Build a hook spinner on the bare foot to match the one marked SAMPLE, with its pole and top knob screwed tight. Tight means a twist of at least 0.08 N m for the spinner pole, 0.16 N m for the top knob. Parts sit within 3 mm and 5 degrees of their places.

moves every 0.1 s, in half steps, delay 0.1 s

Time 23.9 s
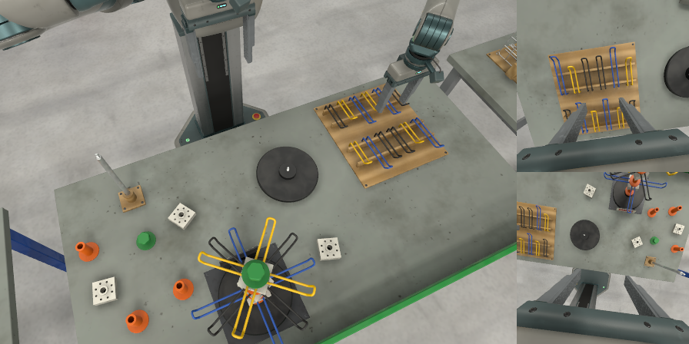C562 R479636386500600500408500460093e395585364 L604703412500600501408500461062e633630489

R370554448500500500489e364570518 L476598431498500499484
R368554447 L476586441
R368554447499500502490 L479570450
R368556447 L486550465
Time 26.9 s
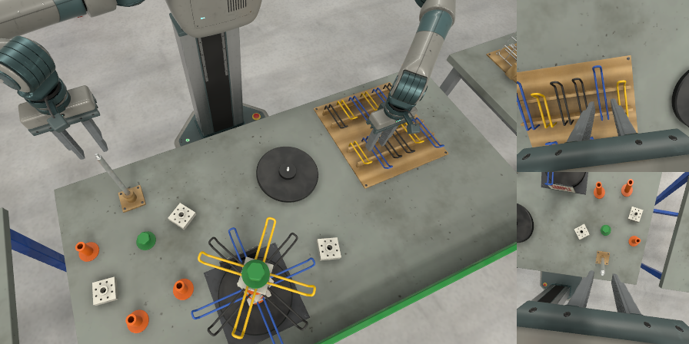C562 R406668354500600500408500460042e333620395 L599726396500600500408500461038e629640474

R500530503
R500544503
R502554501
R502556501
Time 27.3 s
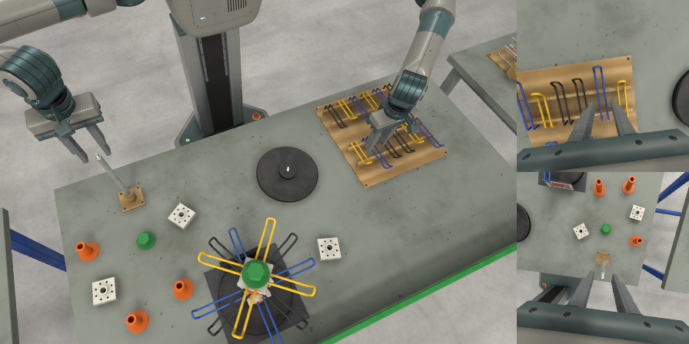C562 R406675354500600500408500460042e333622395 L599726396500600500408500461038e629640474

R502556501
R502550501
R502538501
R500524503
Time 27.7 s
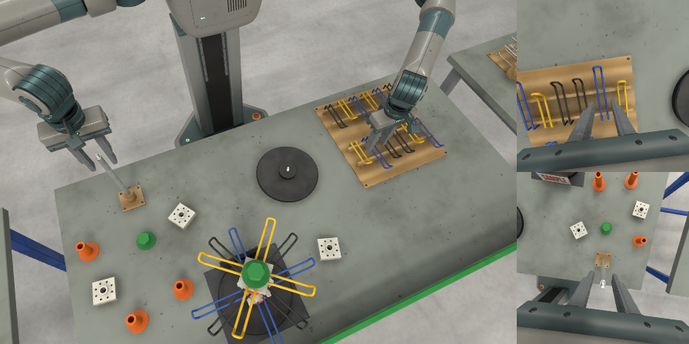C562 R406684354500600500408500460042e332624395 L599726396500600500408500461038e629640474

R500510503
hold
hold
R500498503501500498460
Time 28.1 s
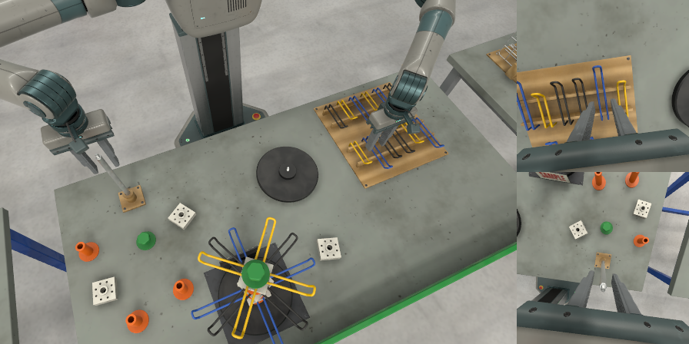C562 R406685354500600500408500460042e332624396 L599726396500600500408500461038e629640474

R500498503501500498460
R499498502500500500463
hold
hold
hold
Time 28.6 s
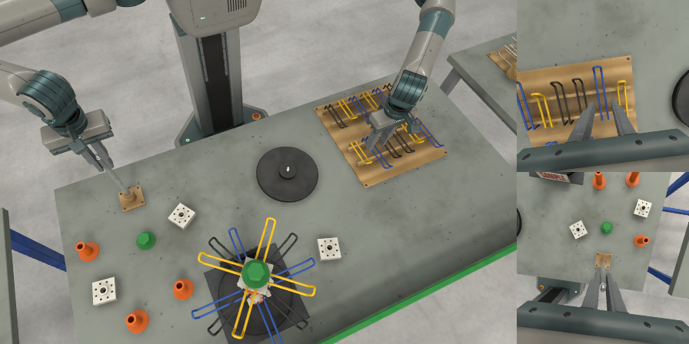C562 R406685354500600500408500460014e332624396 L599726396500600500408500461038e629640474

R502486501
R500472503
R500446503
R502428504
R509416504498498499500e512476487
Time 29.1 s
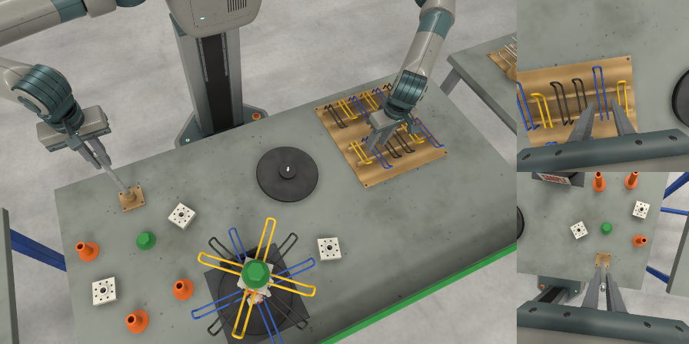C562 R406678354500600500408500460014e332623395 L599726396500600500408500461038e629640474

R523420506500494500500e519472477
R553440511498488499500e536470460
R586462517500480500500e556468439
R619482524500474500500
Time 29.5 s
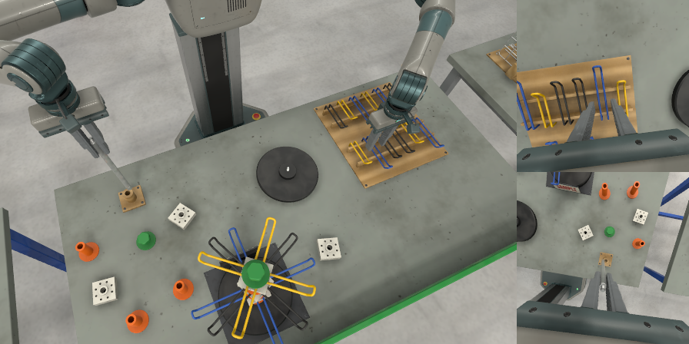C562 R414668356501600500411500455014e338618389 L599725396500600500408500461038e629640474

R639492526500470500500
R647498529500468500500
R648500530500468500500e621476410
R648502530500468497500e627474419
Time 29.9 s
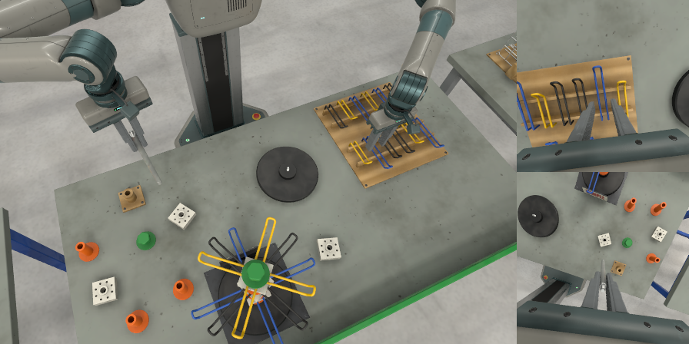C562 R438667360500600500421500439014e356613374 L599726396500600500408500461038e629640474

R648500530500468497500
R649500528500468497500
R649502528500468500500
R648502527500466500500e651488448
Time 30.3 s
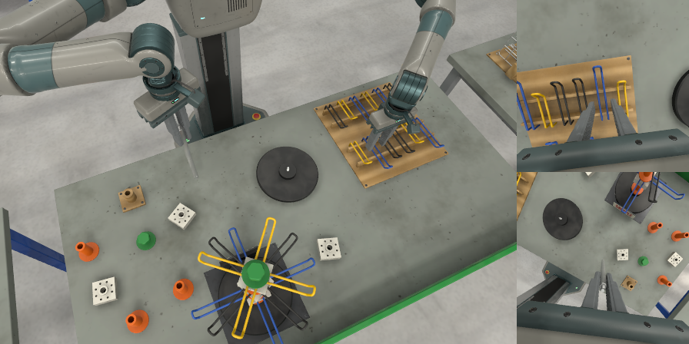C562 R464668364500600500434500425014e380610362 L599726396500600500408500461038e629640474

R647502529498466499500e652488459
R647500529500466497500e650490470
R647500529500468497500e651496478
R647500529500468497500e654500488
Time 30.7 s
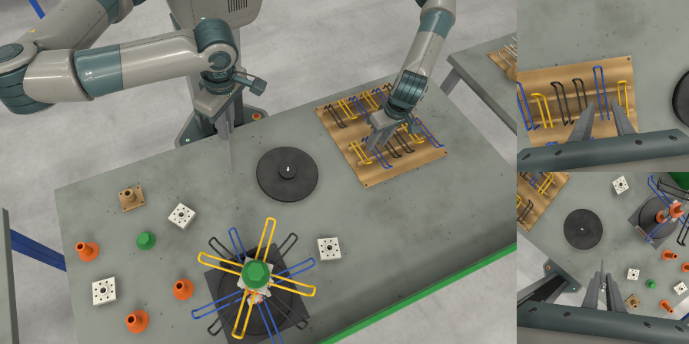C562 R490669369500600501450500413014e406608356 L599726396500600500408500461038e629640474

R647502529498468499500e653502496
R645502528498468499500e653502506
R637504525498470499500e643504514
R612508522500474497500
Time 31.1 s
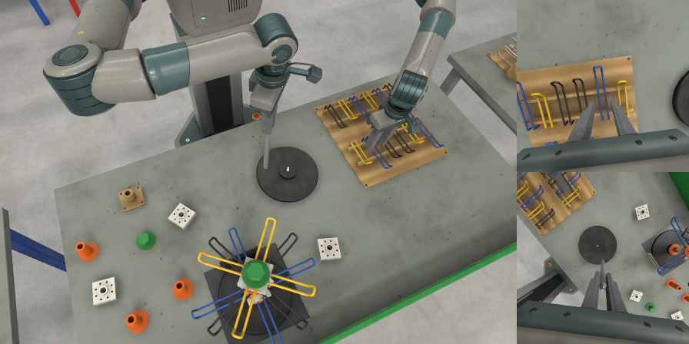C562 R516670374499600500468500405014e433608356 L599726396500600500408500461038e629640474

R583514515500480497500
R546518508
R519516501
hold
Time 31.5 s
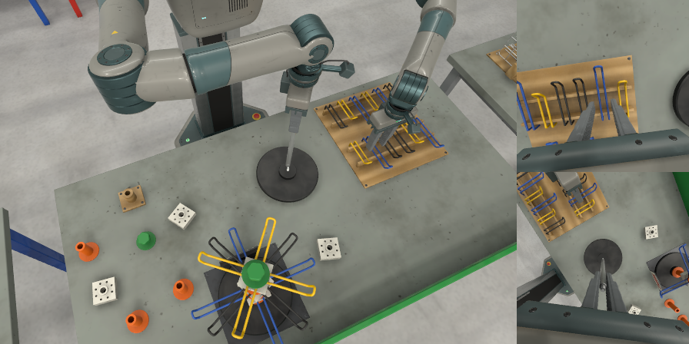C562 R527673376500600500476500403014e444610358 L599726396500600500408500461038e629640474

R497502500
hold
hold
hold
hold
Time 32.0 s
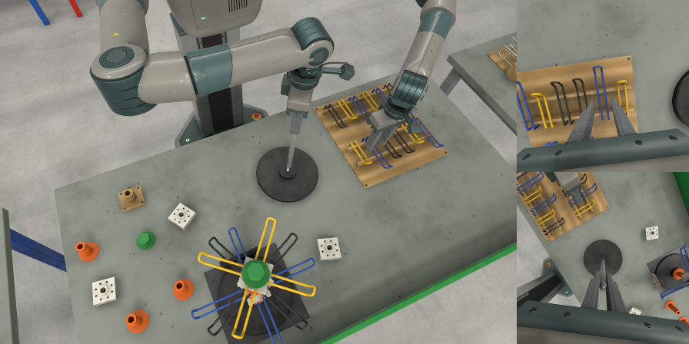C562 R527674376501600500476500403014e444610358 L599726396500600500408500461038e629640474

R493496500
hold
hold
hold
hold
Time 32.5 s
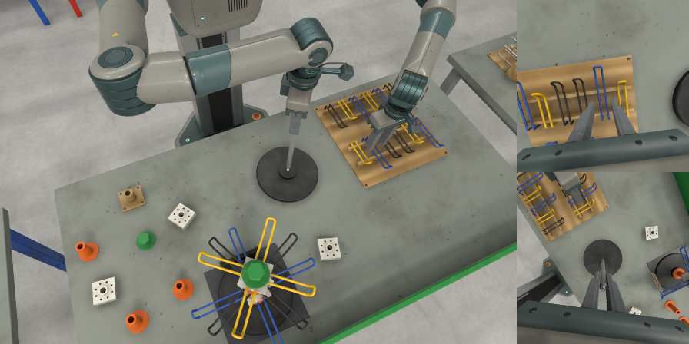C562 R527674376501600500476500403014e443611358 L599726396500600500408500461038e629640474

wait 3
R496498502
hold
R498502503
R499506502
R499508502
R497510500
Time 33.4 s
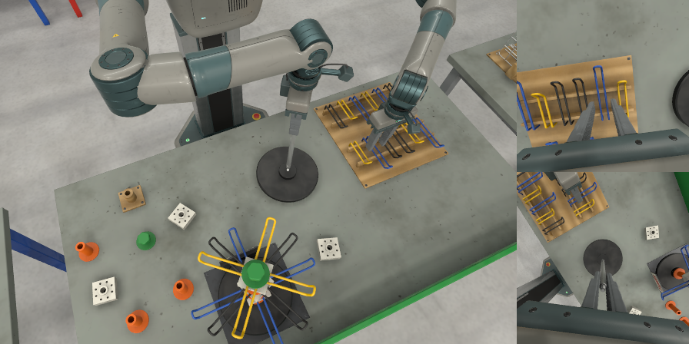C562 R527675376501600500476500403014e443611357 L599726396500600500408500461038e629640474

R496508502
R496510502
R496508502
R497508500
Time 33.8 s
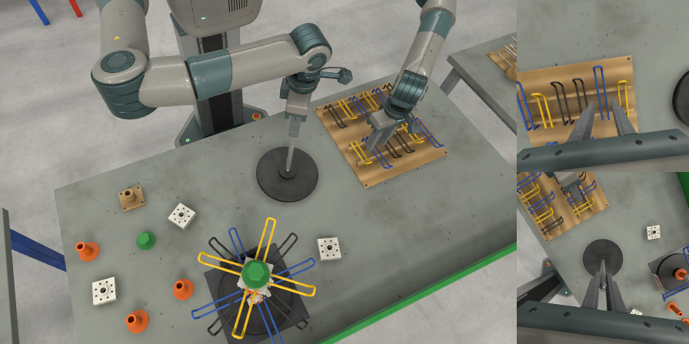C562 R527678376501600500476500403014e443613357 L599726396500600500408500461038e629640474

R497504500
hold
R496496502
hold
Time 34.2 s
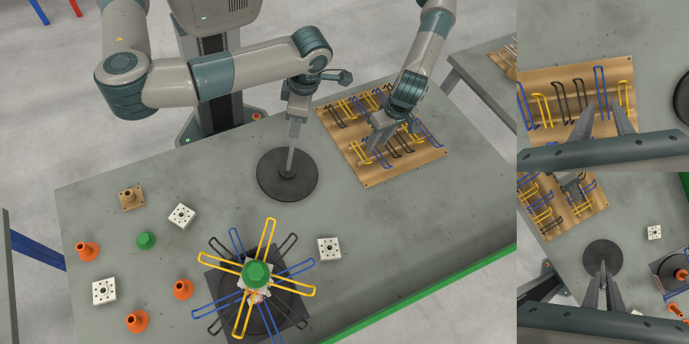C562 R527679376500600500476500403014e444613357 L599726396500600500408500461038e629640474

hold
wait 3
R494496501500502500500
R497496500500516500500
R497496500500536500500
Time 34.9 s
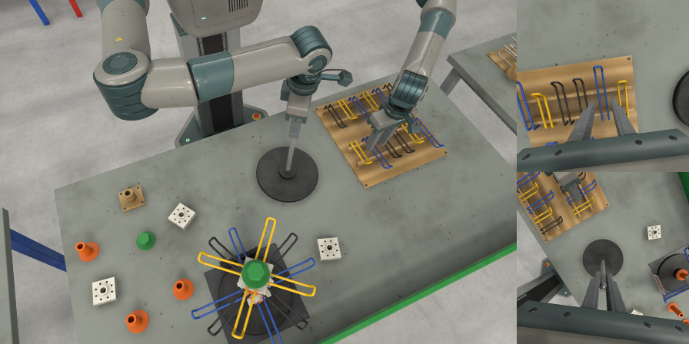C562 R527679376500600500476500403014e444613357 L599726396500600500408500461038e629640474

R497496500500572500500
R497496500500604500500
R497496500500628500500
R497496500500636500500
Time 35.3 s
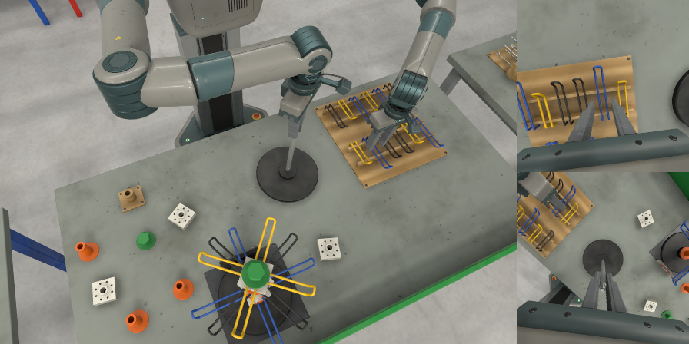C562 R527679376500600500436500423014e444612358 L599726396500600500408500461038e629640474

R497496500498638499500e502480504
R496496499498638499500
R496496499498638499500
R496496499498640499500
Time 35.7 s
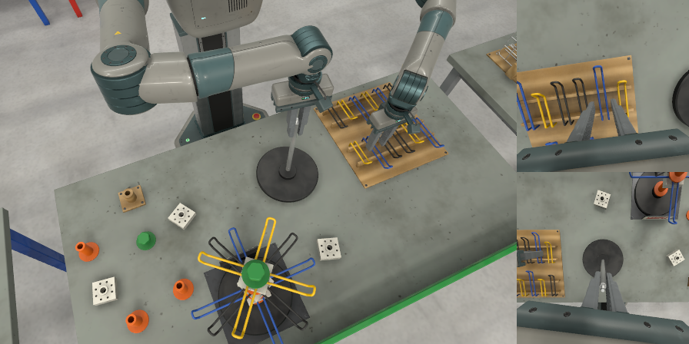C562 R527679376500600500400500496014e444609358 L599726396500600500408500461038e629640474

R496496499498640499500e504478505
R496496499498638499500
R496496499498638499500
R496496499500638500500
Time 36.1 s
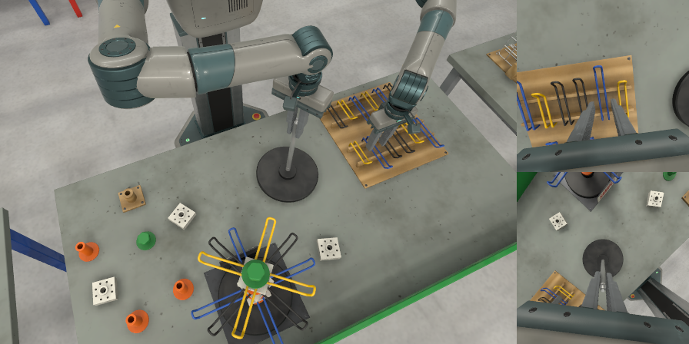C562 R527679376500600500430500571014e444605359 L599726396500600500408500461038e629640474

R496496499499638502500e507476507
R494496501499638502500
R494496501499640502500
R496496502499640502500
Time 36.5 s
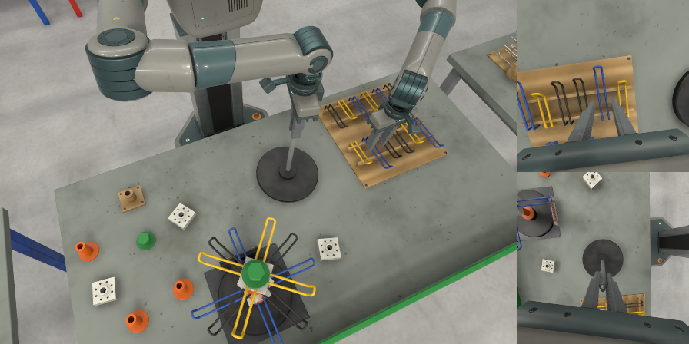C562 R527679376500600500505500600014e444601360 L599726396500600500408500461038e629640474

R494496501499638502500e507470510
R496496502499638502500
R496496502499638502500
R496496502499638502500
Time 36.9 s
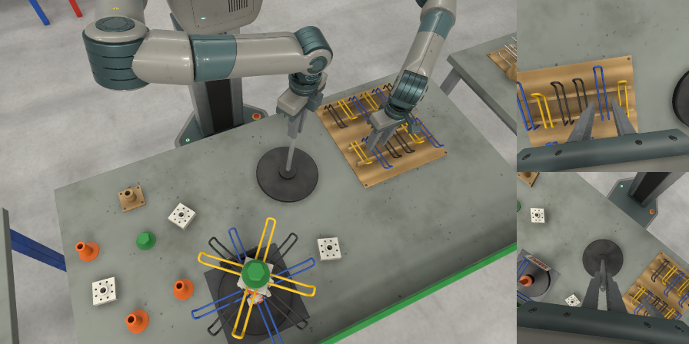C562 R527679376500600500578500563014e445596361 L599726396500600500408500461038e629640474

R494496501500638500500
R496496502500640500500
R496496502500640500500e511466515
R496496502500636500500
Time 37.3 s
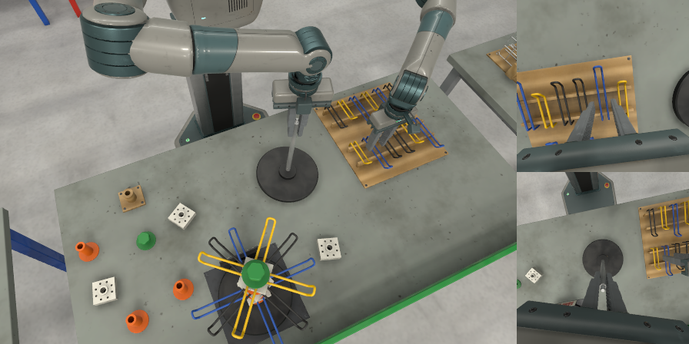C562 R527679376500600500599500485014e445591363 L599726396500600500408500461038e629640474

R496496502500620500500
R496496502500596500500
R497496500500560500500
R497496500500530500500
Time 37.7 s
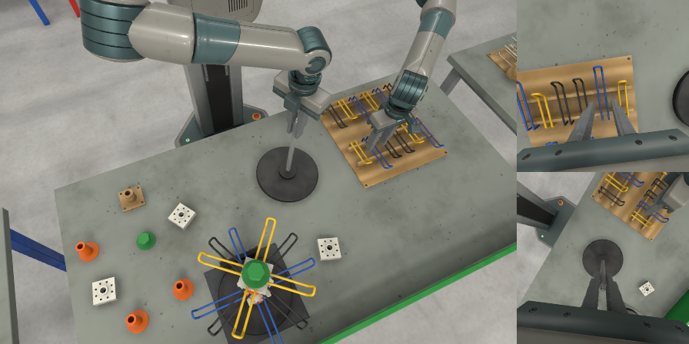C562 R527679376500600500567500426014e446586366 L599726396500600500408500461038e629640474

hold
hold
hold
R496498502500484500510
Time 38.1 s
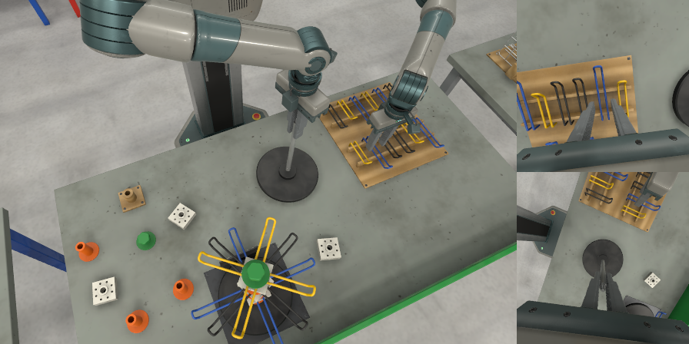C562 R527679376500600500561500421014e446585366 L599726396500600500408500461038e629640474

R496498502500464500500
R496498502500426500500
R497498500500394500500
R497498500500372500500
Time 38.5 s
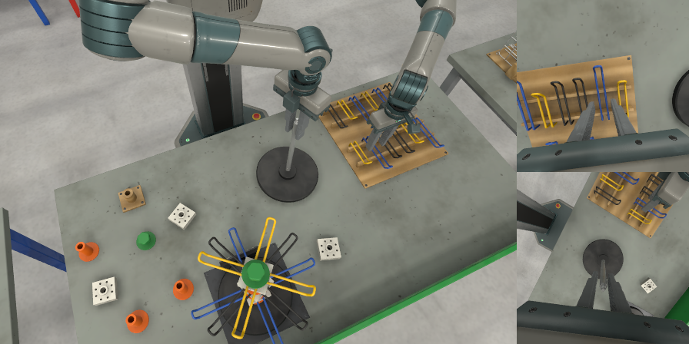C562 R527679376500600500580500441024e445589364 L599726396500600500408500461038e629640474

R497500500500364500500e498536486
R496500502500362500500
R497498500500362500500
R496498502500362500500
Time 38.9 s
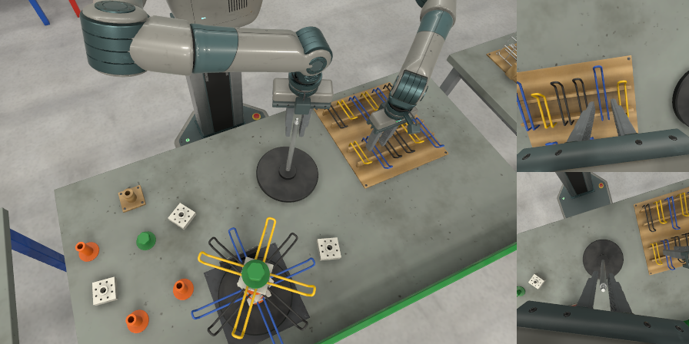C562 R527679376500600500598500517024e445594362 L599726396500600500408500461038e629640474

R497498500500362500500
R497498500500362500500
R497498500500362500500e500526493
R497498500500362500500
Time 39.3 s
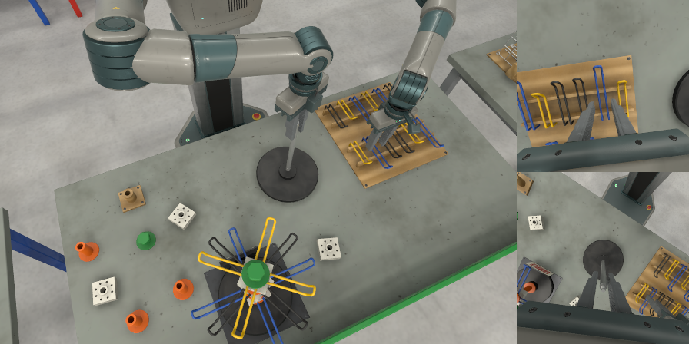C562 R527679376499600500554500584024e444600360 L599726396500600500408500461038e629640474

R498498503500362500500
R498498503500362500500
R499500502500362500500
R497500500500362500500
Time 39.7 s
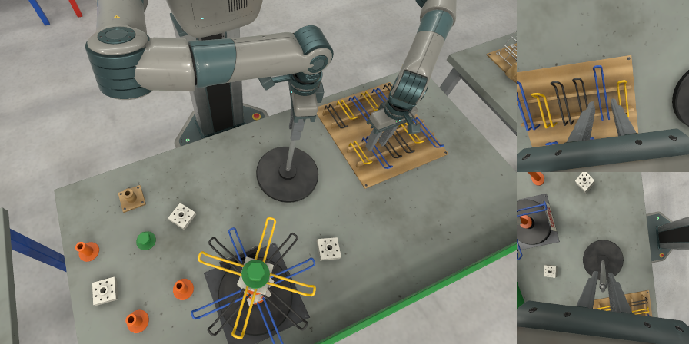C562 R527679376499600499474500596024e444604359 L599726396500600500408500461038e629640474

R497498500500362500500e501522496
R496498502500360500500
R496498502500360500500
R497498500500362500500
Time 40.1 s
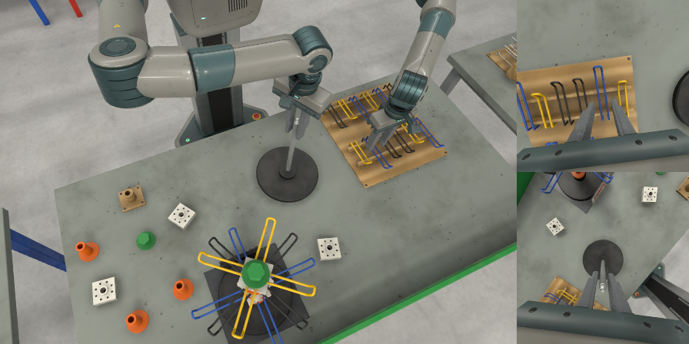C562 R527679376500600499411500545024e444608358 L599726396500600500408500461038e629640474

R497500500500362500500
R499498502500362500500e504518498
R498498503500362500500
R498498503500362500500
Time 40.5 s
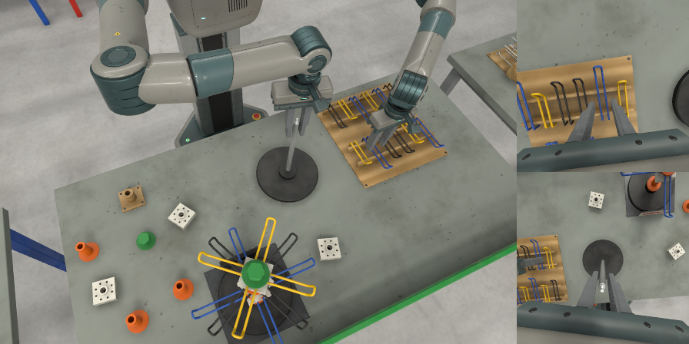C562 R527679376501600500407500464024e444611358 L599726396500600500408500461038e629640474

R496498502500362500500
R496498499500370500500
R497498500500388500476
R497498500500438500500e504502501
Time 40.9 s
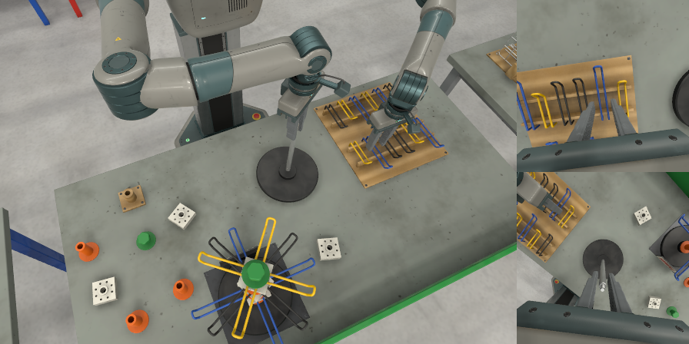C562 R527679376501600500461501408023e444614357 L599726396500600500408500461038e629640474

R497500500499496502500
R497500500500560500500
R497500500500604500500
R497500500500628500500
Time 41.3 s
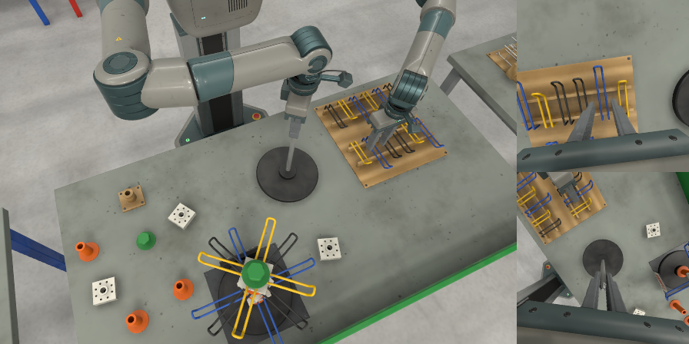C562 R527679376500600500458500409014e444613357 L599726396500600500408500461038e629640474

R497500500500636500500
R497500500500638500500
R497500500500638500500e500482503
R497500500500638500500
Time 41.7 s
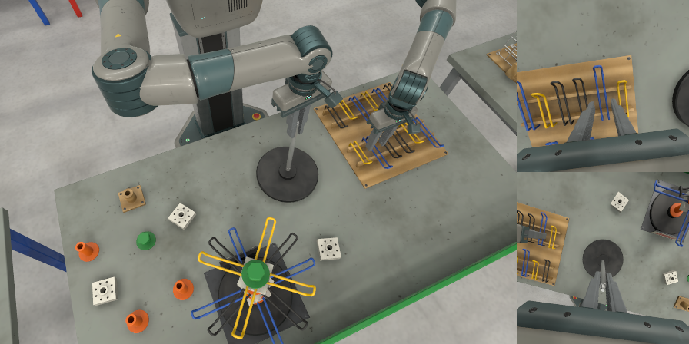C562 R527679376500600500405500467014e444610358 L599726396500600500408500461038e629640474

R497500500500638500500
R496500499498638499500
R496500499498638499500
R496500499498638499500e504480505
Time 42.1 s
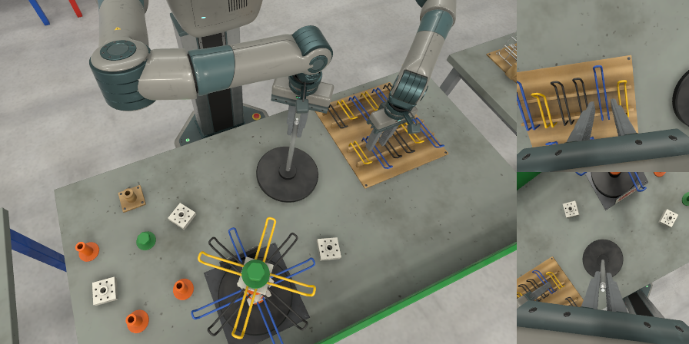C562 R527679376500600500412500548014e444607358 L599726396500600500408500461038e629640474

R496500499498638499500
R496500499498638499500
R496500499500640500500
R496500499500640500500e503476507
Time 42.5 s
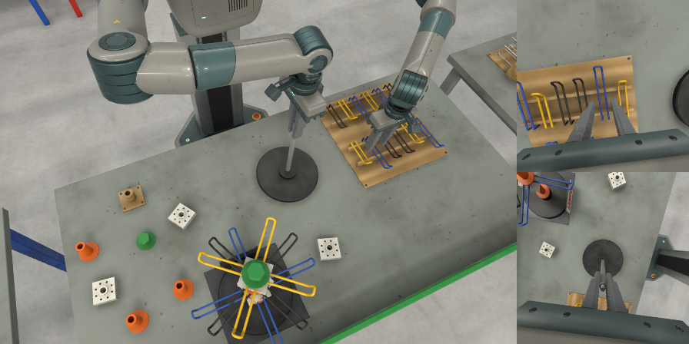C562 R527679376500600500476500597014e444603359 L599726396500600500408500461038e629640474

R494500501500638500500
R496500502500638500500
R496500502499638502500
R496500502499638502500
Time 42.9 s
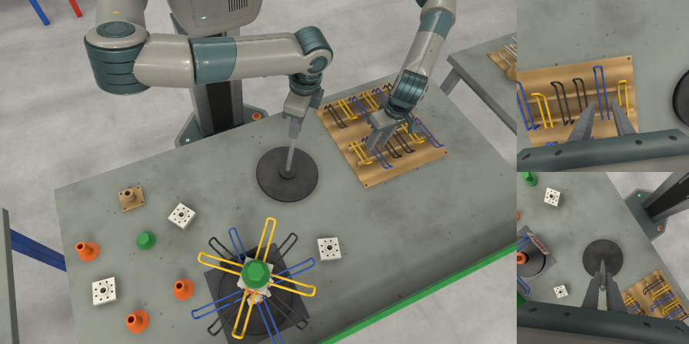C562 R527679376500600500556500583014e444599361 L599726396500600500408500461038e629640474

R496500502500638500500
R496500502500638500500e509472511
R496500502500640500500
R496500502500640500500
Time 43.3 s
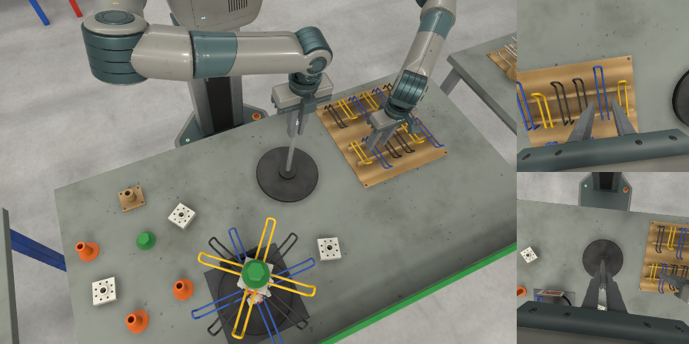C562 R527679376500600500599500514014e445593362 L599726396500600500408500461038e629640474

R496500502500640500500
R496500502500638500500
R496500502500630500500e513468517
R497500500500592500500
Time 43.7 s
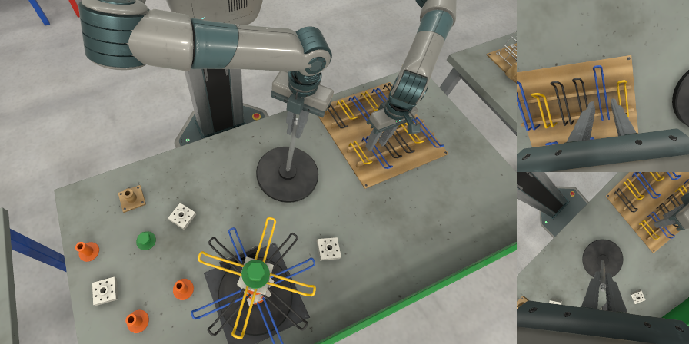C562 R527679376500600500577500436014e446587365 L599726396500600500408500461038e629640474

hold
R497500500500516500500
hold
hold
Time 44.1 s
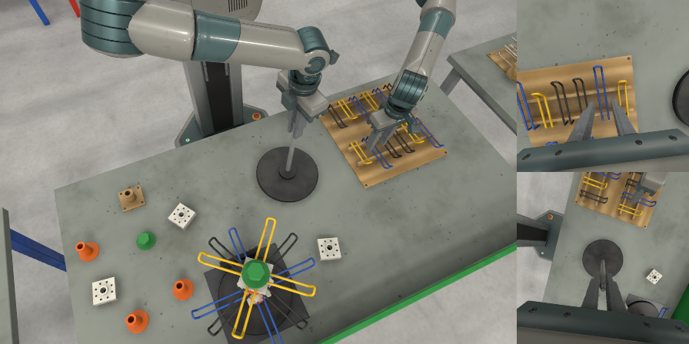C562 R527679376500600500554500416014e446585366 L599726396500600500408500461038e629640474

hold
R496500502500484500511
R496500502500462500500
R497498500500426500500
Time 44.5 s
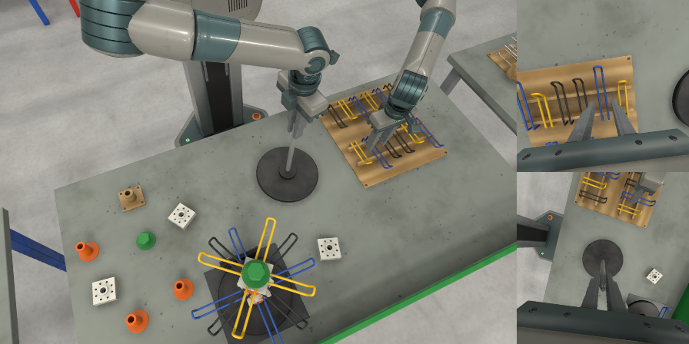C562 R527679376500600500558500418025e446586365 L599726396500600500408500461038e629640474

R497496500500394500500
R497498500500372500500
R497498500500364500500
R497498500500362500500
